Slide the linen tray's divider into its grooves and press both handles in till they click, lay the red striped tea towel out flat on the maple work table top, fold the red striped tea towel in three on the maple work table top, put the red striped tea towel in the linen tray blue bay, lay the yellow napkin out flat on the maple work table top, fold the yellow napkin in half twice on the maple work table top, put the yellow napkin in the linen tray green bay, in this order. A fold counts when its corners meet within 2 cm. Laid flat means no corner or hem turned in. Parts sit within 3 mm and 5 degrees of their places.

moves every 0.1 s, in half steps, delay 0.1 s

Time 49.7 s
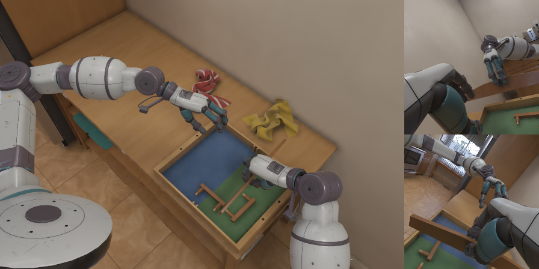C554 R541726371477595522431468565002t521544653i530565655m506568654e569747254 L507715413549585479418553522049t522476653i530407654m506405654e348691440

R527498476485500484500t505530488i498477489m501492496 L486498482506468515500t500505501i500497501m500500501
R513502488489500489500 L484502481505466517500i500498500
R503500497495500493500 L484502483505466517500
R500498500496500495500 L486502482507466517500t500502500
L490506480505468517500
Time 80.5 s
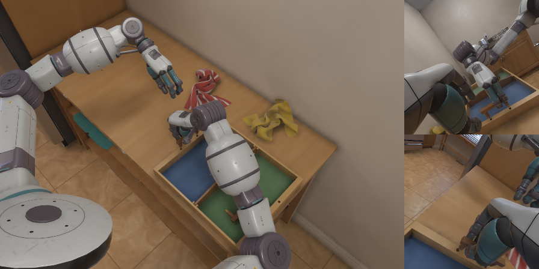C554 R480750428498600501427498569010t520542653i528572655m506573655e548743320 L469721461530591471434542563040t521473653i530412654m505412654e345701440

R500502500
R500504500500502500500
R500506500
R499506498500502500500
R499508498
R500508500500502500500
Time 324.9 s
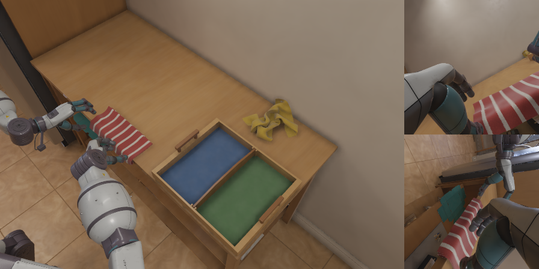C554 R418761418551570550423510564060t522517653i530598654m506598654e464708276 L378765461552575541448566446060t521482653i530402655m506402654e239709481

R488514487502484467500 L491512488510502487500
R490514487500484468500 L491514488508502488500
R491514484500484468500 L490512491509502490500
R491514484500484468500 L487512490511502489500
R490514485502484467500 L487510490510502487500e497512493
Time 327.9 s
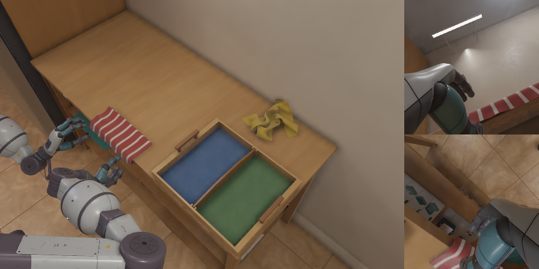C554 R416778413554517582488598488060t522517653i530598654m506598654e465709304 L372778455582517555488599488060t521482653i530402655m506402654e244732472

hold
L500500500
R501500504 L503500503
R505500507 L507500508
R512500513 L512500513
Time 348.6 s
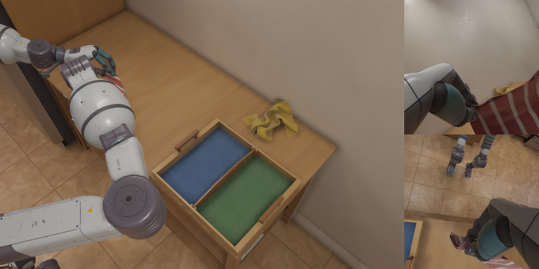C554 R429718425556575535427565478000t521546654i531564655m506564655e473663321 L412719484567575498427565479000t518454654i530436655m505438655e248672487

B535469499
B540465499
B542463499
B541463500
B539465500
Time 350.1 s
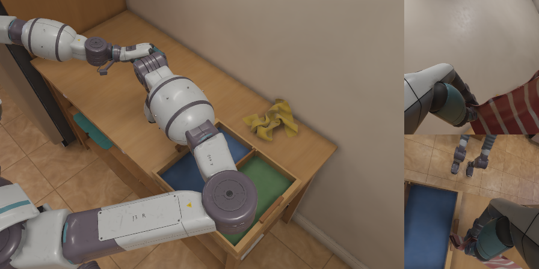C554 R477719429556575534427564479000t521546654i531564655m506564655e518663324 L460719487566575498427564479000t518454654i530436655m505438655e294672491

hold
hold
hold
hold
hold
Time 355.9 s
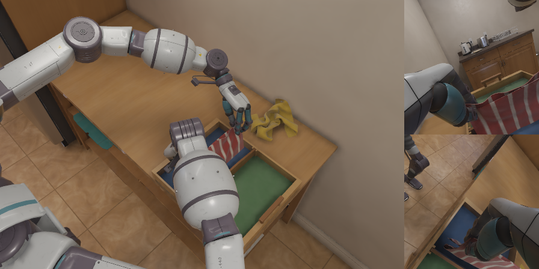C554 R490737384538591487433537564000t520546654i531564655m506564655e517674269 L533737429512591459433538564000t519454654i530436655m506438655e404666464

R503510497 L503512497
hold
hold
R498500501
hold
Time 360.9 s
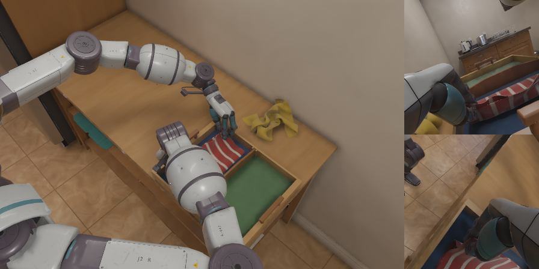C554 R480760397542589484435542563000t520546654i531564655m506564655e520685290 L522761441515589456434542563000t519454654i530436655m506438655e397685470

R516472485 L516472485
R515474483 L516474487503500501500
R515474483 L516474487
R516474485 L518472486
R516474485501500502500 L517472484501500502500
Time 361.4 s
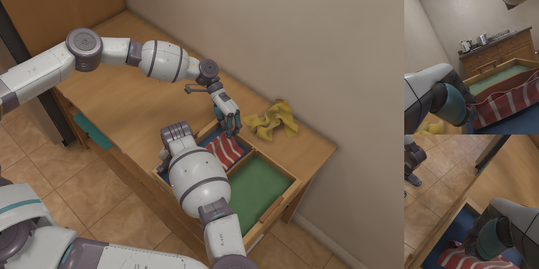C554 R484754393541590485434541563000t520546654i531564655m506564655e520681284 L526754438515589457434541563000t519454654i530436655m506438655e400680468

R516476485 L519474484
R517474484 L517474484501500502500
R516474485501502502500 L517474484503500501500
R516472485 L516472485
R515474483501500502500 L516472485503500501500
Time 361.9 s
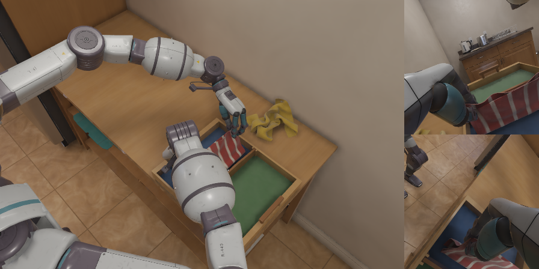C554 R488747389540591485434539564000t520546654i531564655m506564655e518679277 L531747434513590459433539564000t519454654i530436655m506438655e403676465

R516474485503500501500 L515474483
R517476484 L517474483501500502500
R521482483501500502500 L518480480
R522490480 L520486479
R523498478 L523498478
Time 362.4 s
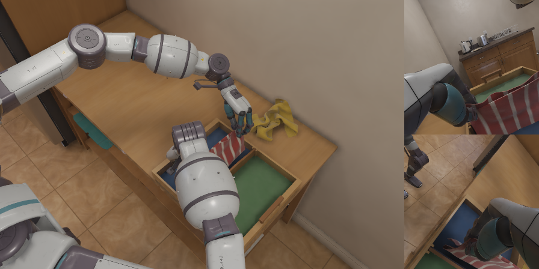C554 R493741385538591487433538564000t520546654i531564655m506564655e516677269 L535741429512591459433538564000t519454654i530436655m506438655e408671462

R522502478e492494475 L526504479
R517508484 L519510484
R512512491 L510512492
R499516503 L496516501
R490516513 L487518512
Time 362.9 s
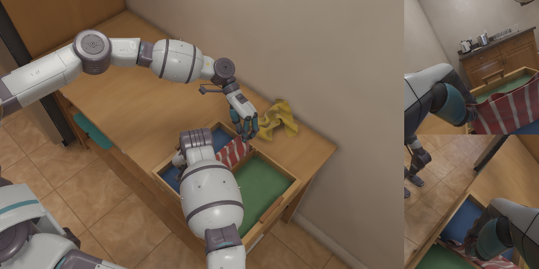C554 R497743381538591487433538564000t520546654i531564655m506564655e515676265 L539743425512591459433538564000t519454654i530436655m506438655e411673458

R481516518499500498500 L480516519
R478514522 L477512522499500498500
R476512520 L477510522
R478510520499500498500 L478510520
R482506514 L484508513e489498511
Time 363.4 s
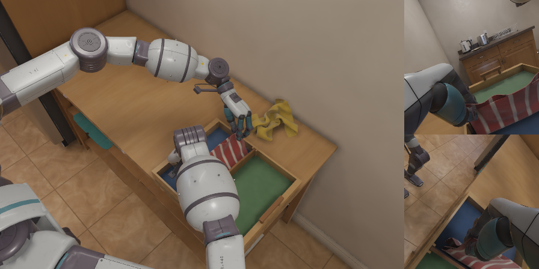C554 R491747386539591486434539564000t520546654i531564655m506564655e517678272 L534746430513590459433539564000t519454654i530436655m506438655e406675463

R488504509 L488506509498500501500
L495504504
hold
hold
hold
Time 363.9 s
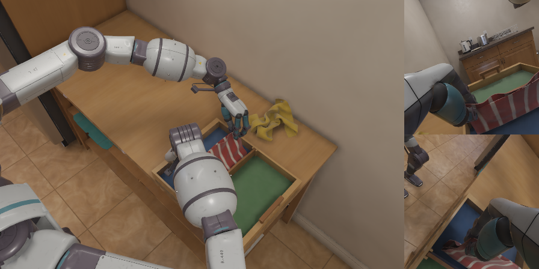C554 R490747387540591486434539564000t520546654i531564655m506564655e518679274 L532747432513590458433539563000t519454654i530436655m506438655e405675464

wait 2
R497500503 L499498503
R496500506 L495498504499500498500
R491500510 L492498507
R487500512499500498500e505494517 L487500512499500498500
R484502515 L486500514
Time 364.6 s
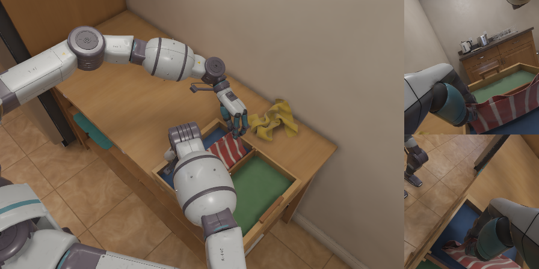C554 R489747389540591486434539564000t520546654i531564655m506564655e518679275 L531747432514590458434540563000t519454654i530436655m506438655e404675465

R486504514497500499500 L484504515497500499500
R488506513497500499500 L487506512
R489510511 L487512512
R487514510499500498500 L489514511499500498500
R488514509 L488516513
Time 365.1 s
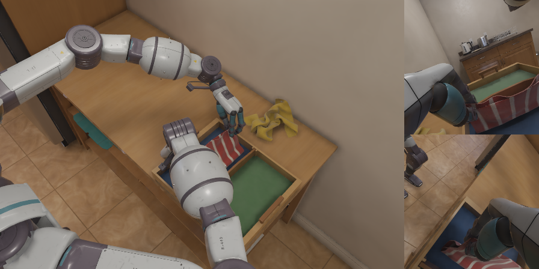C554 R485750392541590484434541563000t520546654i531564655m506564655e519679282 L528749436515589457434541563000t519454654i530436655m506438655e400677468

R488514509 L489516511
R491514510 L489514511
R492512507499500498500 L493510505
R495508504 L495508504499500498500
hold
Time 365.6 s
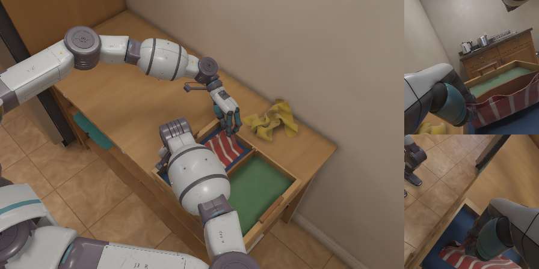C554 R483752394542589484435542563000t520546654i531564655m506564655e520680285 L526752438515589457434542563000t519454654i530436655m506438655e399679470

hold
hold
hold
hold
R499502503 L497502503
R497506503 L496506506
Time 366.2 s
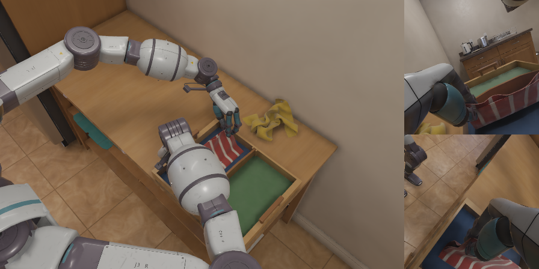C554 R483753394542589484435542563000t520546654i531564655m506564655e520681285 L525752438516589457435542563000t519454654i530436655m506438655e398680470

R494510507 L492512507
R491514510 L490516508
R489516511 L491518510
R487518512 L491518510
R487520510 L491518510
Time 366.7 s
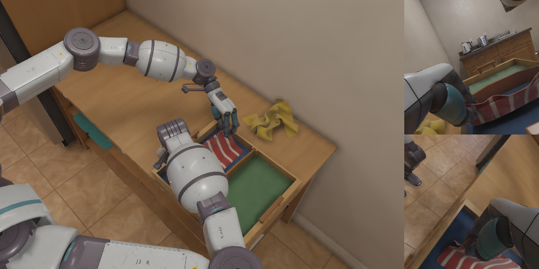C554 R481756396542589484435542563000t520546654i531564655m506564655e520682288 L523756440516589457435542563000t519454654i530436655m506438655e397681471

R487520510e501502519 L489520511
R489520511 L489520511498500501500
R489518511499500498500 L489522511
R488522509 L491520510499500498500
R490520508 L490518508e496508501
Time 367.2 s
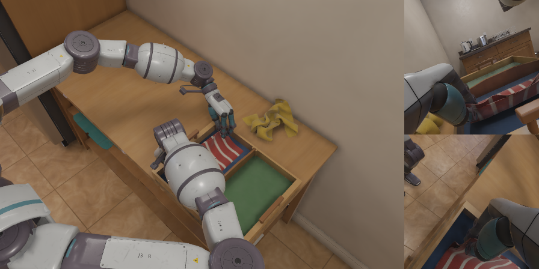C554 R478761399543589483435543562000t520546654i531564655m506564655e520683293 L521761443516588456434543562000t519454654i530436655m506438655e395685471

R492514507 L491512506
R495506504500500500500 L495508504
R496506501 L496508501498500501500
hold
hold
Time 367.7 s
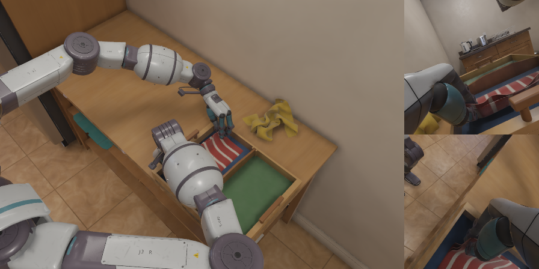C554 R477763400543589483435544562000t520546654i531564655m506564655e520685296 L519763444517588455435544562000t519454654i530436655m506438655e394687472

hold
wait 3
Rt504526490i498485493m500496496 Lt504489497i499505498m500500498
Rt502507496i498501498m500506498 Lt503499498i500494500m500491499
Rt501495499i498512501m500512500 Lt503506499i500494498m500487500
Rt501491499i498513499m500512500 Lt503509500i500486500m500486500
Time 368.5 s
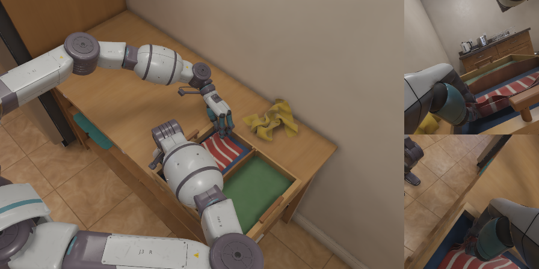C554 R477763400543589483435543562000t520547654i531566655m506567654e520685296 L519763444517588455435544562000t519453654i530435656m506435655e394687472

Rt501489501i499512499m500510501 Lt502509500i500487499m500491500
Rt501494500i500505499m500503500 Lt500504500i500492500m500496499
Rt500499501i500501500 Li500499500
Rt500501500m500501501 Lt500499500m500501500
Ri500499500
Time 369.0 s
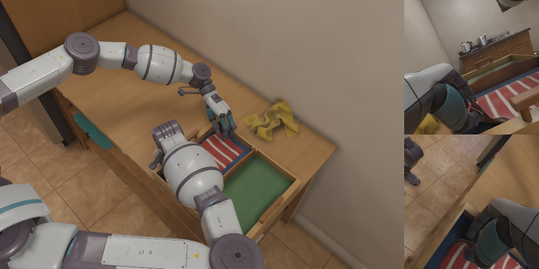C554 R477763400543589483435543562019t521538653i529578654m506577654e520685295 L519763444517588455435544562020t521462653i530422654m506422654e394687472

R500500500 L501500502
hold
R500498500 L500498500
R498496501m500502500 L500496500
R496492501 L499490503
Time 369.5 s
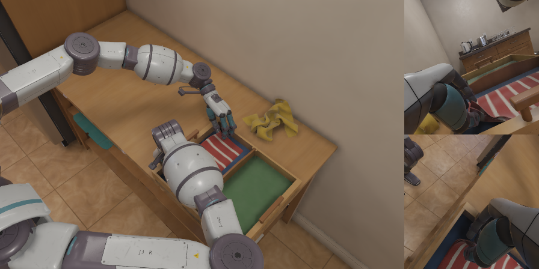C554 R477763400543589483435543562018t521539653i529578654m506577655e520685295 L520763444517588455435544562018t522461653i530423655m506423654e395687472

R493486505m499500500 L494486507
R490480508m500499500 L490480508
R489476511 L488476509
R489474511 L489472511
R492474507501500502500 L491470510503500503500
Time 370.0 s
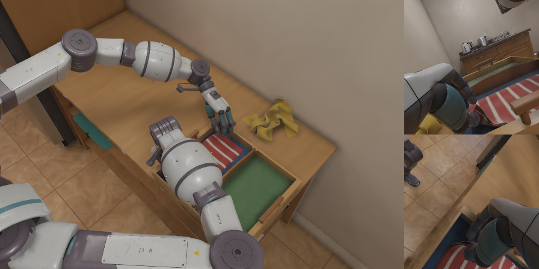C554 R475759402543589483435543562019t521539653i529578654m506578655e521683298 L518759446517588455435544562018t522461653i530423655m506423654e392683474

R494472507504500505500 L490472508504500505500
R497472503507500508500 L493472505507502508500
R496470501508500510500 L493474505508502510500
R496470501511500511500 L499468503511500511500
R497470503511500511500 L497470503511500511500
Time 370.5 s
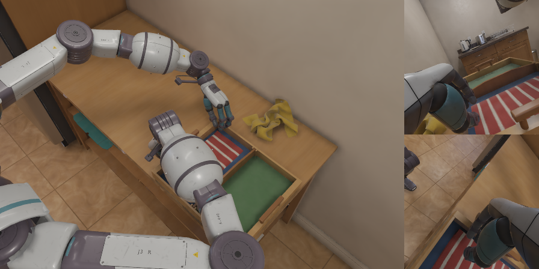C554 R473752403538592487433537564019t521539653i529578654m506578655e521682294 L516752448511591460433537564018t522461653i530423655m506423654e392673474

R495474504508500510500 L497470503510500509500
R497476503508500510500 L497474503508500510500
R497480503507500508500 L499480503507500508500
R499486503 L500486500
hold
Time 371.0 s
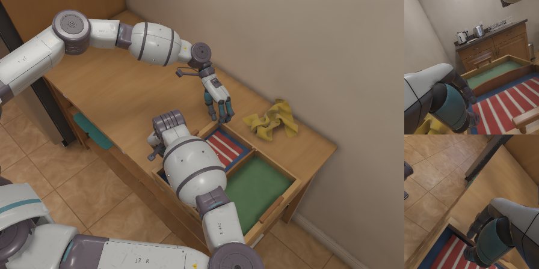C554 R472746404531595494430527567019t521539653i529578654m506578655e520681289 L515746449505594467430527567018t522461653i530423655m506423654e393664473

R501498502501500502500 L498498501501500502500
hold
hold
hold
hold
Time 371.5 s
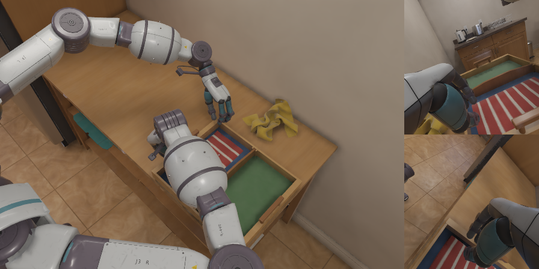C554 R472745404530595495430526567019t521539653i529578654m506578655e520681289 L515745449504595468430526567018t522461653i530423655m506423654e393664473

B501500500
B509503500
B523507500
B539511499
B550514499
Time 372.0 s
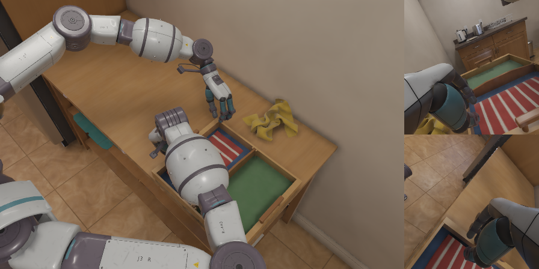C554 R474744408531595496430526567019t521539653i529578654m506578655e522681292 L517744452504595468430526567018t522461653i530423655m506423654e395664476

B553515499
L504504505 B549514500
B537511500
B521506500
hold
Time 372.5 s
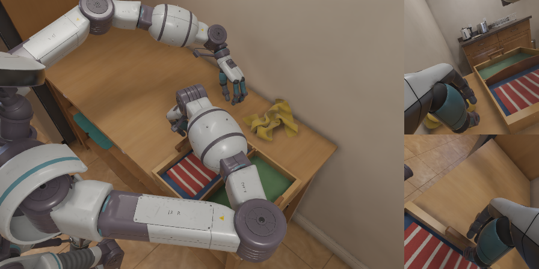C554 R486746431530595494430526567019t521539653i529578654m506578655e533681314 L529746476503594467430526567018t522461653i530423655m506423654e407664498

hold
hold
hold
hold
hold
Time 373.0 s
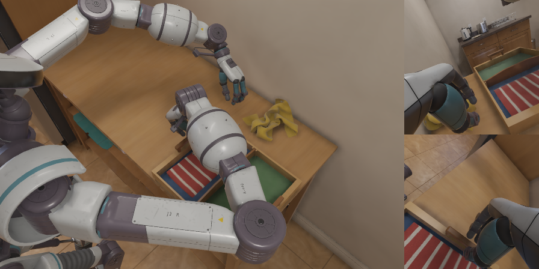C554 R486745430530595495430526567019t521539653i529578654m506578655e534681315 L529745474504595468430526567018t522461653i530423655m506423654e408664499

hold
hold
hold
hold
R503498501501502502500 L506504500502498499500t500503500i500498500m500497500
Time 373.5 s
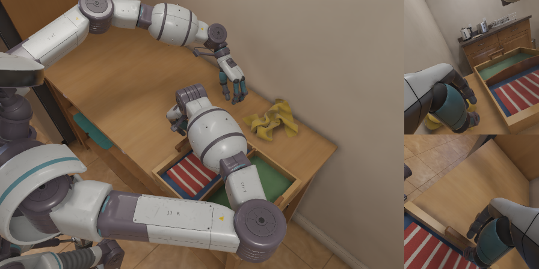C554 R486745430530595495430526567019t521539653i529578654m506578655e534681315 L529745475504595468430526567018t522461653i530423655m506423654e408664499

R504496500 L513508499502494499500t500506500i500494500m500494500
R506490498502506506500 L521514494506490498500t500509500i500491500m500491500
R507488495503508507500 L529518493507486495500t500511500i500489500m500489500
R509484494502508510500 L537520490509482494500t500509500i500491500m500491500
R509484496502508510500 L539524491509480494500t500506500m500494500
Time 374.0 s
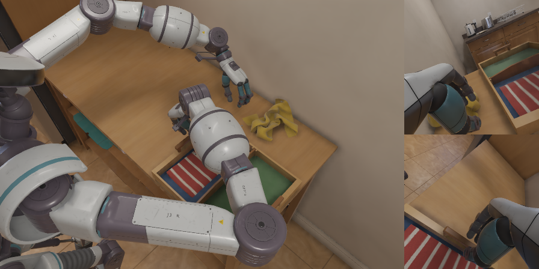C554 R487743430525597495432521571019t521539653i529578654m506578655e534681312 L535748474509596472425525561041t521473653i530411655m506411654e409664498

R510482498504510509500 L539526489510482494500
R512484497504510509500 L539526491510482494500
R511484496504510511500 L539524491510482494500
R511484496503510512500 L541524490509480494500
R511484496502510510500 L541526490510482494500
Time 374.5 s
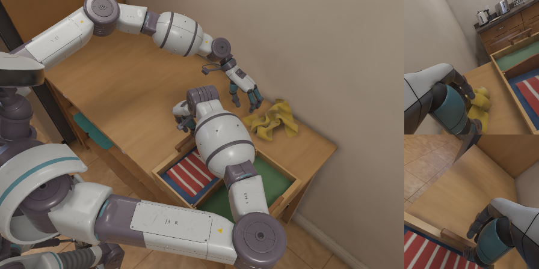C554 R489739429517598496437514576019t521539653i529578654m506578655e533681307 L544754472516597481418524552046t521475653i530409655m506408654e413664495

R510484498504508509500 L539526489510482494500
R509484496504508509500 L533526491509486494500
R509484496504510509500 L524528490505488496500
R509484496502510510500 L515530494
R507484497503510512500 L507530495
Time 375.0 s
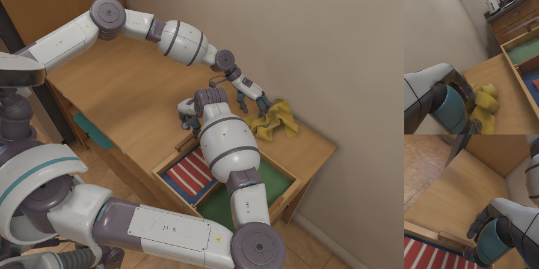C554 R491735428508600498442507581019t521539653i529578654m506578655e532681302 L553761470521597489413524542046t521475653i530409655m506408654e418665491

R507484497504508509500 L502530499502500499500
R507486497504508509500 L503526501
R505490496503506507500 L502520499
R505494496 L500512500
R504496499501502502500 L500506500
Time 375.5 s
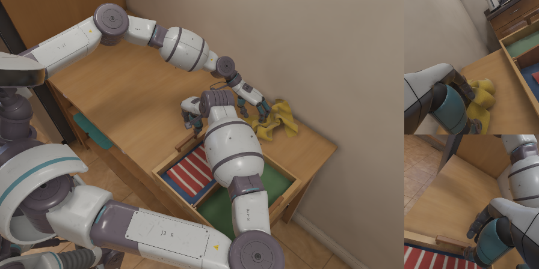C554 R493731428500600500447500585019t521539653i529578654m506578655e531681297 L553767470522597489413524542046t521475653i530409655m506408654e420670490

hold
L500500500
hold
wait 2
L500500500499500496500
L498500501496500491500
